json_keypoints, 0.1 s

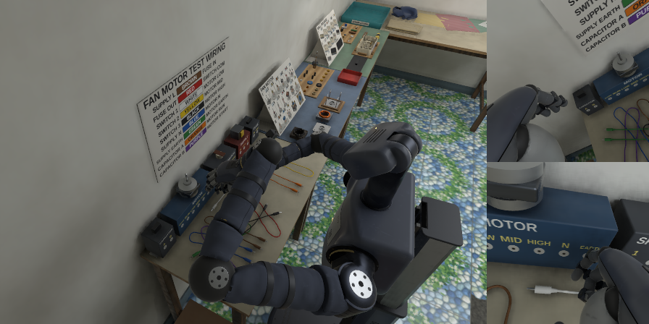R 589 -192 50, 11 41 -90, 91 -40 -8, 37, tips 15 11 112, 15 82 113, 6 44 74, -10 40 66, -21 40 59. L 438 50 447, 0 0 -100, -100 0 0, 96, tips 15 12 123, 21 -106 124, 4 -106 125, -13 -107 122, -28 -104 102. Camera 187 613 1166, 25 -66 -70, -93 -37 1
{"right": {"points": [576.3, -241.3, 158.8, 563.3, -180.1, 52.6, 615.1, -203.0, 48.2], "thumb": [14.7, 11.2, 112.3], "index": [14.8, 82.4, 113.2], "middle": [6.2, 43.8, 74.2], "ring": [-10.0, 40.0, 66.3], "little": [-21.1, 39.6, 59.1]}, "left": {"points": [438.3, 50.4, 566.7, 380.2, 50.3, 446.7, 496.2, 50.4, 446.7], "thumb": [15.0, 12.0, 123.1], "index": [21.1, -105.6, 124.2], "middle": [4.0, -106.2, 125.3], "ring": [-12.6, -106.9, 121.5], "little": [-28.2, -104.3, 102.2]}}

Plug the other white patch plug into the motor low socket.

{"right": {"points": [583.2, -228.7, 149.5, 565.2, -170.5, 42.2, 620.2, -186.1, 39.8], "thumb": [14.7, 11.1, 112.2], "index": [14.6, 82.2, 113.2], "middle": [6.2, 43.6, 74.0], "ring": [-10.0, 40.0, 66.0], "little": [-20.9, 39.6, 59.3]}, "left": {"points": [438.4, 50.7, 566.6, 380.3, 50.6, 446.6, 496.3, 50.7, 446.6]}}
